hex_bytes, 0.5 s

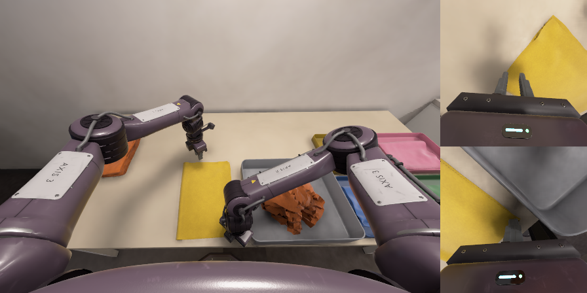R 47 682 129, 0 100 0, 74 0 -67, 0. L -111 623 464, 0 100 0, 55 0 -83, 24. Base. Head 0 50. Camera 699, -1 77 64, 100 1 0

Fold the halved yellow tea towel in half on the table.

7F87F1612800800800FFF76479F81A8017F85D5A84800800800800800
